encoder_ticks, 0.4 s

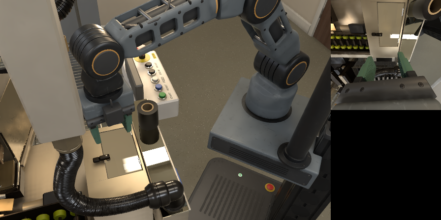R joints -61 31 68 0 81 95, 316 464 1112, 0 -1 -100, -55 -83 1, 56. Torso joints 505. Camera 25 780 1583, 32 -63 -71, -88 -47 1
1353,2402,2823,2047,2970,3123,56,505

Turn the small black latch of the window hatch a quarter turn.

1370,2487,2813,2050,2894,3220,56,505
